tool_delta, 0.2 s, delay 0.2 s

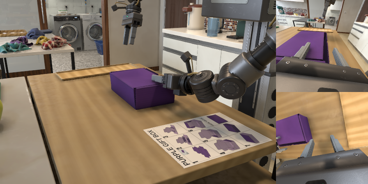R -42 182 1180, -16 95 -27, -45 17 88, 55. L 96 269 908, -47 14 87, 88 16 45, 76. Base. Camera 351, 0 33 94, 100 0 0

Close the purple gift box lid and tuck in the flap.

R500500500 L489503501501500507471 B500500500
